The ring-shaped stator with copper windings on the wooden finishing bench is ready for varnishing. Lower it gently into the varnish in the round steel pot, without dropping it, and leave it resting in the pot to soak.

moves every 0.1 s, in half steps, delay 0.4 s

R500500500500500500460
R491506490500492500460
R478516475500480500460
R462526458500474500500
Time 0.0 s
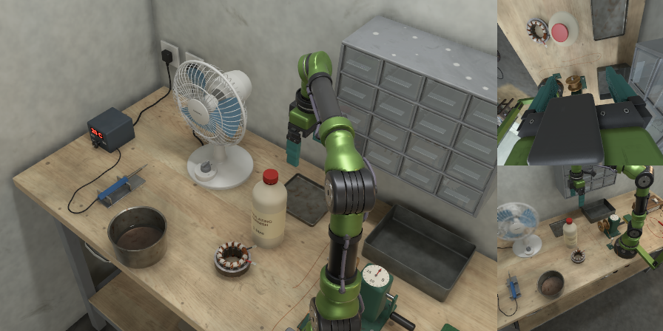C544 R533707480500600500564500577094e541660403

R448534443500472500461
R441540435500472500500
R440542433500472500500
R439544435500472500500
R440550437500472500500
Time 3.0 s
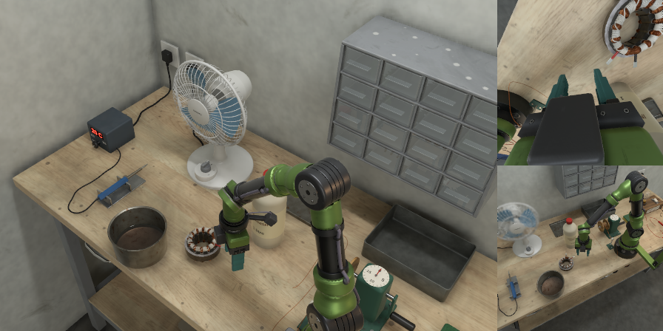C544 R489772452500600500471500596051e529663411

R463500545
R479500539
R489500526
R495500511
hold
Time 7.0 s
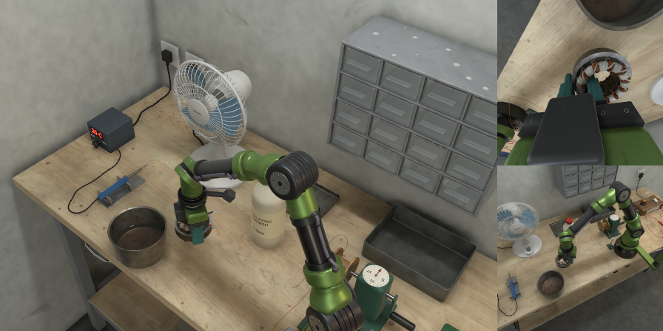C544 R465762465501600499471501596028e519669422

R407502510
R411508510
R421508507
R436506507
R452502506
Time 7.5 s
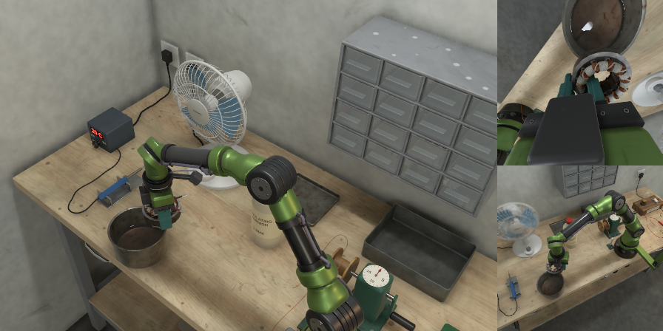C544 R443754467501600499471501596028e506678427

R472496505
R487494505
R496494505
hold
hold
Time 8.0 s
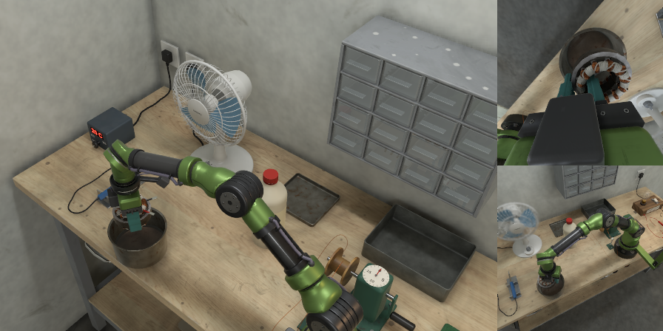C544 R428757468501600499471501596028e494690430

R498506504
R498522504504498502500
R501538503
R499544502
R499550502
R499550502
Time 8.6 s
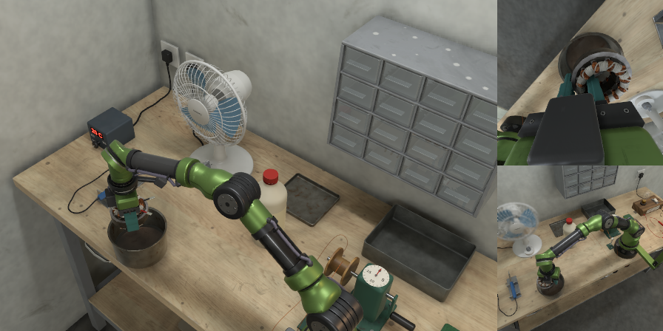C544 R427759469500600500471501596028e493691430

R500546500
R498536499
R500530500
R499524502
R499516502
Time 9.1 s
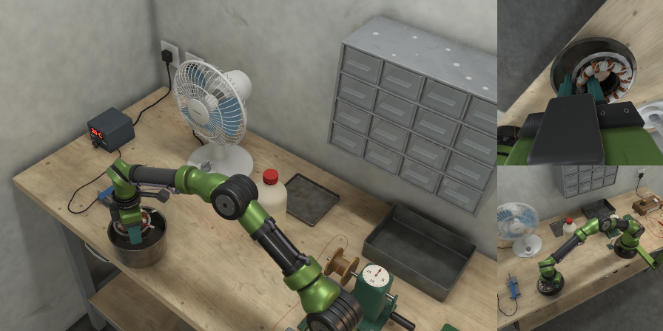C544 R427774469500600500470500595028e492695433

R500512500
R500510500
R499508502
R499504502
R499500502
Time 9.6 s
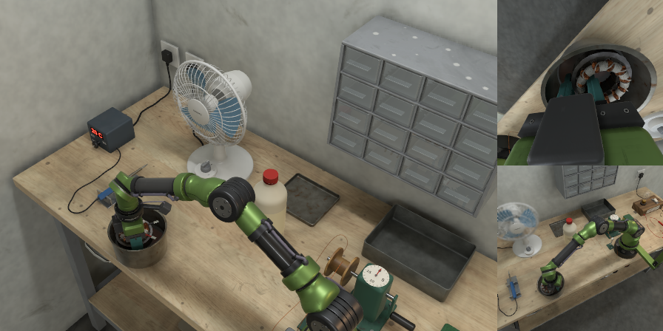C544 R427783469500600500470500595028e491698434

R500500500
hold
hold
R500506500500500500510
hold
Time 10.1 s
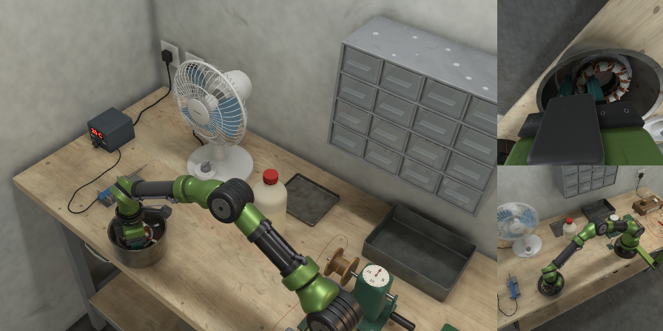C544 R427785469500600500470500595028e490699434

hold
hold
hold
hold
R500492500
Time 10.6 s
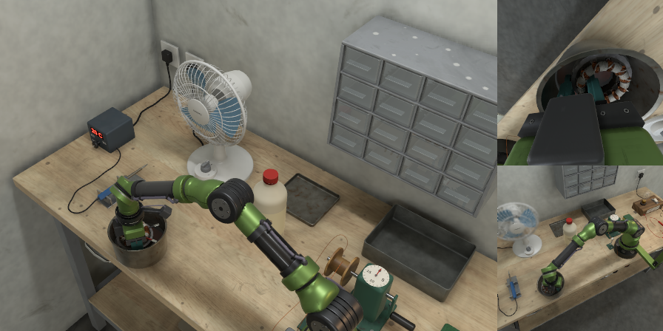C544 R427785469500600500470500595031e490699434

R500474500
R500454500
R500436500
R501422503
R501406509
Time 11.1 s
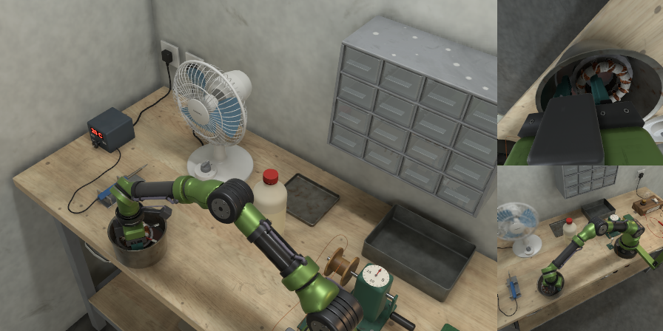C544 R427785469500600500470500595038e491698434

R500404515498500499540
R501412522498500499540
R501426524500500500540
R500442520500500500540
R501464513500500500540
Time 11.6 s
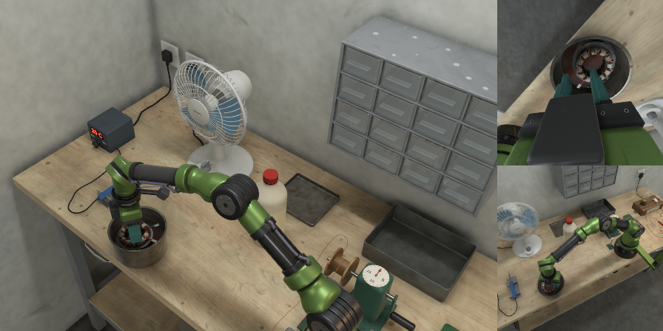C544 R427763470500600500470500595038e493692431

R500486504500500500537
hold
R500500500
hold
hold
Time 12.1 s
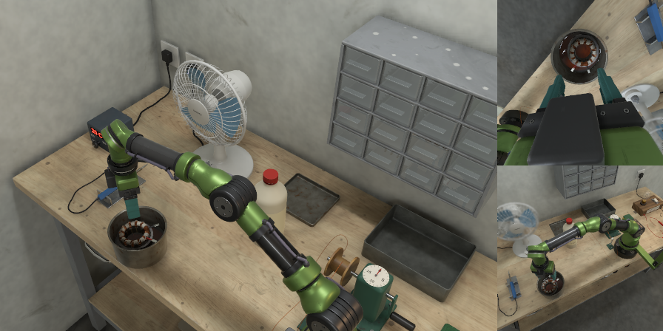C544 R427748475500600500470500595072e491695431

hold
hold
hold
hold
hold
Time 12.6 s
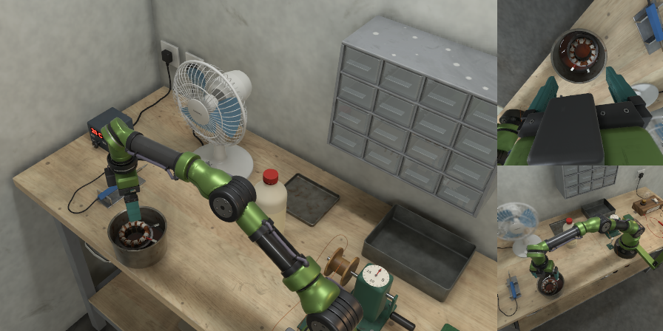C544 R427747475500600500470500595094e491695431

hold
hold
hold
hold
hold
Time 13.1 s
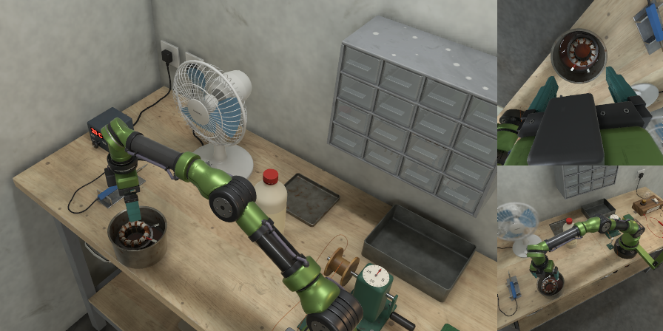C544 R427747475500600500470500595094e491695431

done
